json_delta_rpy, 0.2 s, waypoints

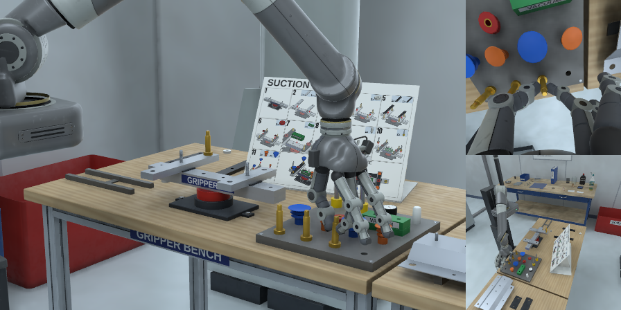R 488 -444 69, -1 -4 -100, -11 -99 4, 8, tips 0 -16 175, 30 107 170, 0 15 177, -30 107 170. Base. Camera -641 -1367 555, 66 71 -24, 73 -68 -1

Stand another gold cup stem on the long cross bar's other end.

{"arm": {"position": {"x": 0.4, "y": 0.8, "z": 11.8}, "grip": 0.00, "thumb": {"thumb_x": 0.0, "thumb_y": 13.0, "thumb_z": -5.4}, "index": {"index_x": 0.0, "index_y": -8.0, "index_z": 5.0}, "middle": {"middle_x": 0.0, "middle_y": -19.9, "middle_z": -9.3}, "ring": {"ring_x": 0.0, "ring_y": -8.0, "ring_z": 5.0}}}
